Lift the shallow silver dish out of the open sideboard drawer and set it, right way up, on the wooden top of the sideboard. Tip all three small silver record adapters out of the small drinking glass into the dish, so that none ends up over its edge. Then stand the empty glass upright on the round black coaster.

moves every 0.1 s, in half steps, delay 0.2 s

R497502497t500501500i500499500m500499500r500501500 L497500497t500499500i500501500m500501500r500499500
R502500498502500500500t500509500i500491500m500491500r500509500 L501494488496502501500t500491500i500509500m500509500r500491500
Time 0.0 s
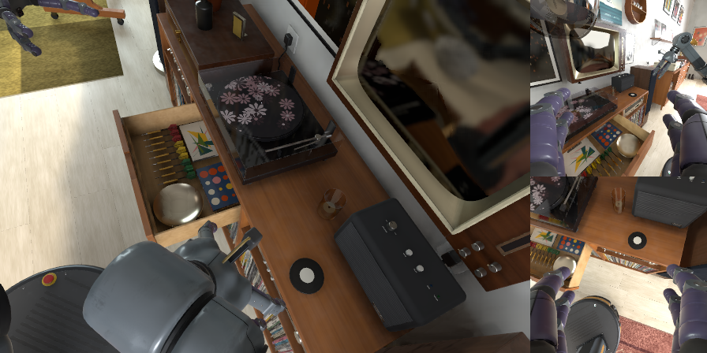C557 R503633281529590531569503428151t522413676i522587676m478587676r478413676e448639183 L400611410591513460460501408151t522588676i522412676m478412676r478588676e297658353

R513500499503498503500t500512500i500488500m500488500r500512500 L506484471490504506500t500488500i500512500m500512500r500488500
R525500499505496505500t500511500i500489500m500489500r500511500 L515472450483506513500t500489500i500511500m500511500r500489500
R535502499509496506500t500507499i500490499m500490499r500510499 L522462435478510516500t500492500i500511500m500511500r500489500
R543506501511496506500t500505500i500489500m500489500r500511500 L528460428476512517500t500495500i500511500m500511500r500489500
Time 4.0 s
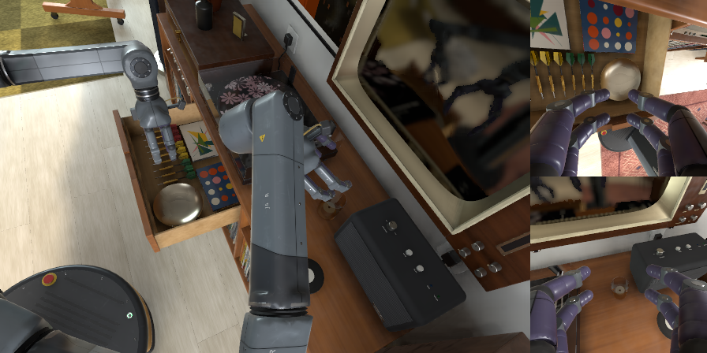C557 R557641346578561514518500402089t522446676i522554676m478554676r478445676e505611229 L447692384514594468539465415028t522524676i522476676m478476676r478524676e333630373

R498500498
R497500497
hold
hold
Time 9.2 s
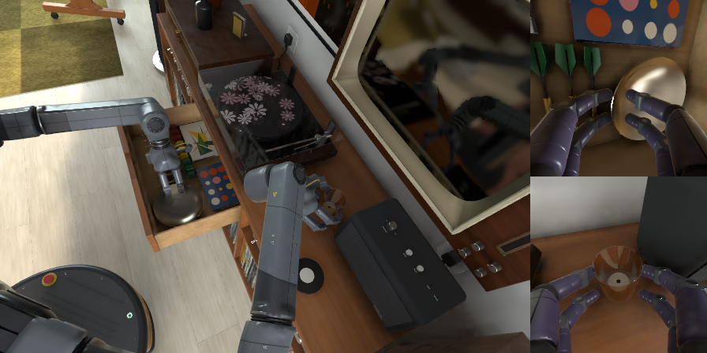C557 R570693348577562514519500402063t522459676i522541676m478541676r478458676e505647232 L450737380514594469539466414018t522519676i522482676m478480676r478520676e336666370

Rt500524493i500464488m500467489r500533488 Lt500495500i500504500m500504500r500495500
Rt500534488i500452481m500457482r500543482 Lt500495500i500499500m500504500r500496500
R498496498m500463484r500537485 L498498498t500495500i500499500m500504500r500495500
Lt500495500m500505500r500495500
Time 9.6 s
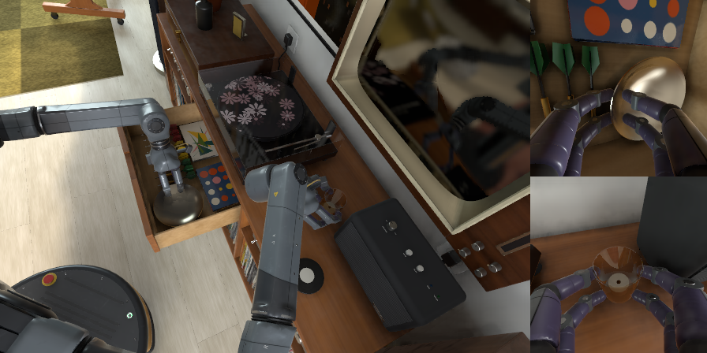C557 R571693348577562514519500402056t522462675i522538675m478531674r478470674e505646232 L450737380514594469539466415008t522513676i522485676m478484676r478515676e336667370

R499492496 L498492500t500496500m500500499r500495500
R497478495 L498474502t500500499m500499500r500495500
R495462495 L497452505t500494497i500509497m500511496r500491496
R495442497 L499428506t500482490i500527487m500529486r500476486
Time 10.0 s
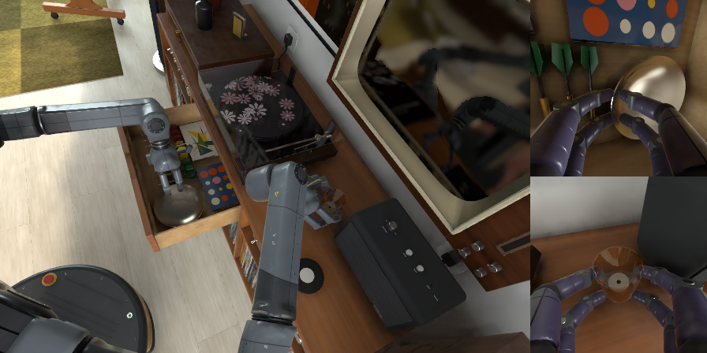C557 R571692348577562514519500402055t522463675i522538675m478531674r478470674e505646232 L450737380514594469539466415004t522508676i522484676m478486676r478510676e336666370

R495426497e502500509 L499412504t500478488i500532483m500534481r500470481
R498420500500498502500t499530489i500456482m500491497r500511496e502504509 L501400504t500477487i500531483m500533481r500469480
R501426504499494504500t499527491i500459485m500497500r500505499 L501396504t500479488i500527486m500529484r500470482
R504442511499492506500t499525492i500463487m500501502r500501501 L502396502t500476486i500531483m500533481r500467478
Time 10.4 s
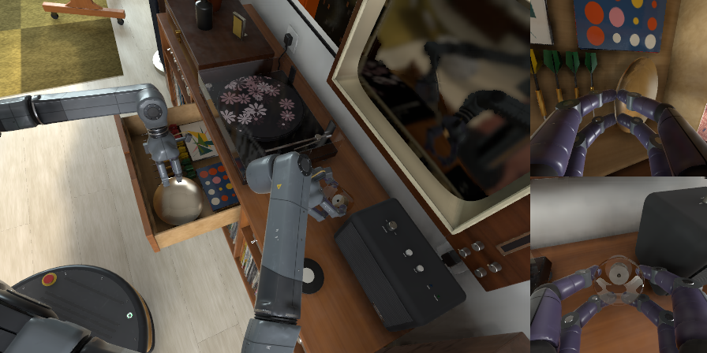C557 R570681349577562515519500402054t523464675i522537675m478512668r478487669e506642232 L451722381514594469539466414000t522506675i522489674m478490675r478507675e335661373

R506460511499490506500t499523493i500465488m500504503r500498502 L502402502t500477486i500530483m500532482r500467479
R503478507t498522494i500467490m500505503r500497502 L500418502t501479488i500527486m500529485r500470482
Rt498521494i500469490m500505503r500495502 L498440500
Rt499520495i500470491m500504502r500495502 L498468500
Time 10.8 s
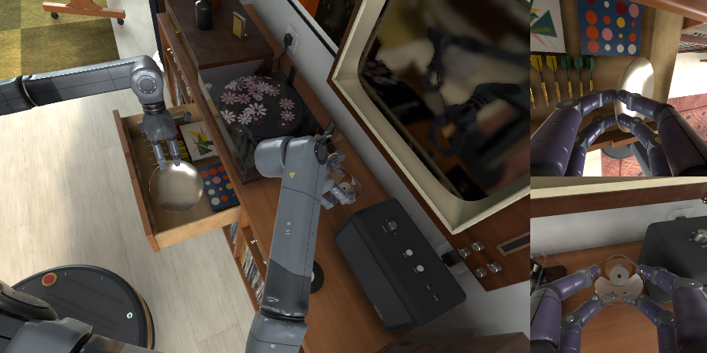C557 R572668351573565518525499403054t524464675i522537675m478513670r478487670e507641234 L452699382514594469539466414000t522505675i522489674m478490674r478507675e336652376

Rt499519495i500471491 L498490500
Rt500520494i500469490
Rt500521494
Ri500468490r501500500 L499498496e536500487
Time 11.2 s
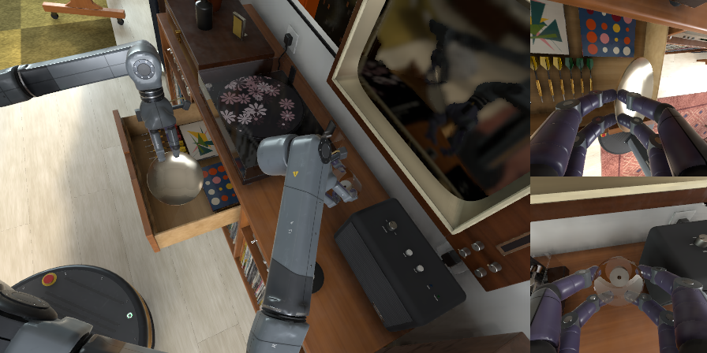C557 R572668352573566519525500403054t522463675i522537675m478518672r478482672e507641234 L452690382514594469539466414000t522505675i522489674m478490674r478507675e337648377

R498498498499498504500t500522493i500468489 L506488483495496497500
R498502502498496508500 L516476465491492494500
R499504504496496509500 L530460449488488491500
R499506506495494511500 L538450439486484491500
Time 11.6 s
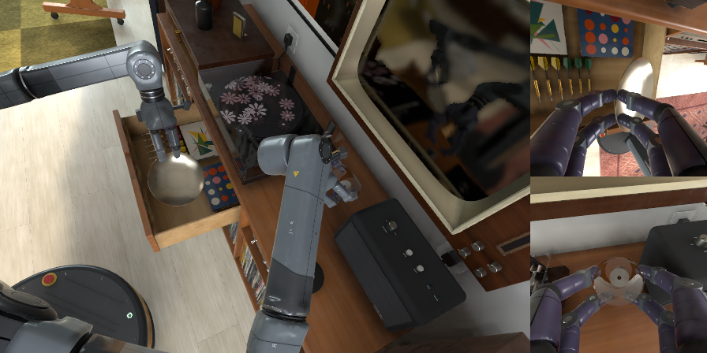C557 R572668352571567519526499404054t523463675i522537675m478518672r478482672e507642235 L453689380516593467541463416000t522505675i522489674m478490674r478507675e338650376

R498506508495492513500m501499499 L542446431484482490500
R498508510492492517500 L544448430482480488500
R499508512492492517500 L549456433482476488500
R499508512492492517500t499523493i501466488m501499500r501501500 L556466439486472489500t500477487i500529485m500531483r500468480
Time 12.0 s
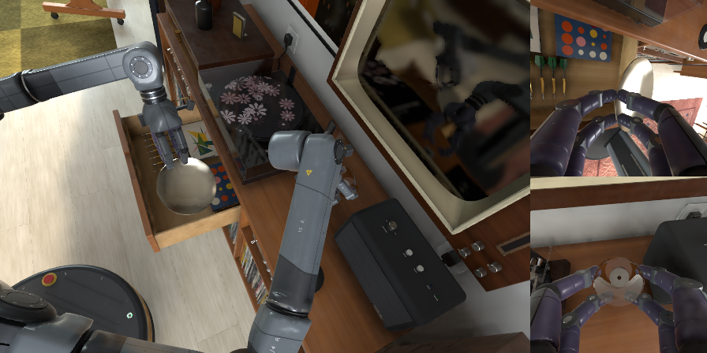C557 R572670354565574520531498405054t523464675i522537675m478518672r478482672e507645238 L462679368525589461547454425000t522505675i522489674m478490674r478507675e341651375

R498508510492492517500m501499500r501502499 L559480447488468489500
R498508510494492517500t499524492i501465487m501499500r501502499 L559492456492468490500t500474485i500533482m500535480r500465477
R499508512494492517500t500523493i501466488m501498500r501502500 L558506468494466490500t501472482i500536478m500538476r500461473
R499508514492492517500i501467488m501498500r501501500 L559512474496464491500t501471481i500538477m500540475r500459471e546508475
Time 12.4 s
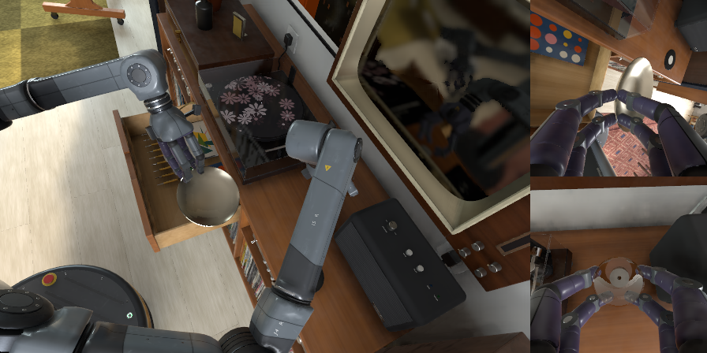C557 R572672357552583518537497407054t522464675i522537675m478518672r478482672e507649247 L475671354540582459557443441000t522505675i522489674m478490674r478507675e345654372

R499508512493492515500i501466488m501498500r501501500 L558518478497464493500e549506474
R499508512493492515500t500522493i501468489m501499500r501501500 L558520480499466494500e549498474
R500508510492492517500 L555522481499466494500e551496472
R497508512494492517500t500521493i501469489m501501500r501500500 L555522481499464494500
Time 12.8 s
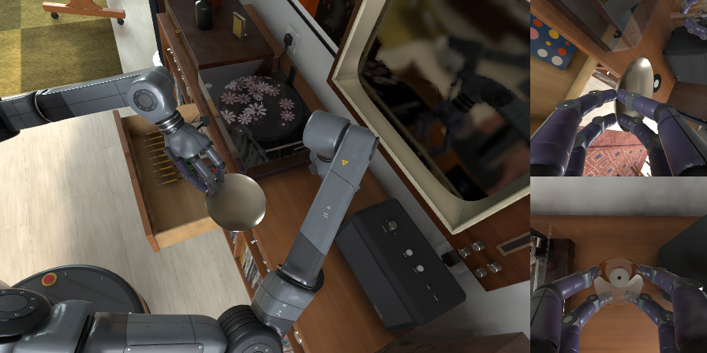C557 R572675360539591516543497410054t522464675i522537675m478518672r478482672e506651256 L490673348554578469567438460000t522505675i522489674m478491674r478507675e350656369

R497510512494492517500 L557524482499464494500
R499510512492492517500 L558520480499464494500
R499514512493492515500t499524493i501466488m501500501r501501500e496480556 L558520480499464494500
R498518510495492513500t499525492i501464487m501498500r501503499e497480551 L558522480499464494500
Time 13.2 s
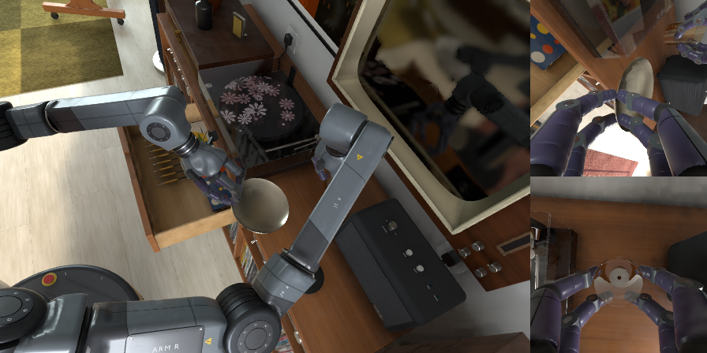C557 R572678363525596512550498413054t523463675i522537675m478518672r478482672e506651266 L504678345562576483574435480000t522505675i522489674m478491674r478507675e357656365

R498524502496496507500i501463486m501497499r501504499e497490534 L557526482501464494500
R496530499t500523493i501466488m501498499r501502499 L553532483501468496500
R497524497500500500500i501467488m501499500r501501500 L534542487501478496500
R497516497 L511554494503488497500
